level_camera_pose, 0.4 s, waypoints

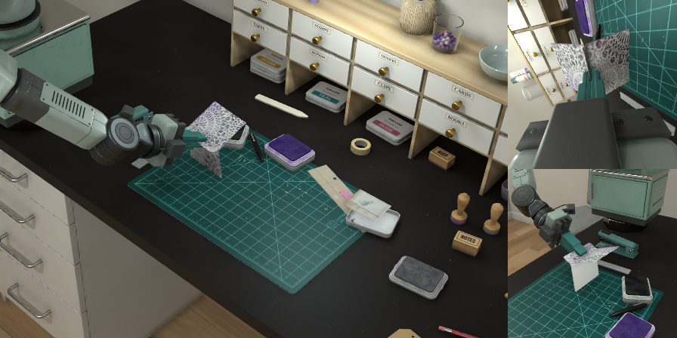R -75 1073 1385, 67 42 61, -31 91 -29, 2. Camera 1180, 2 64 77, 100 -4 0
R481768596567542561469591471002

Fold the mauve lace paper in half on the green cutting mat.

R481769596571529564479596480000
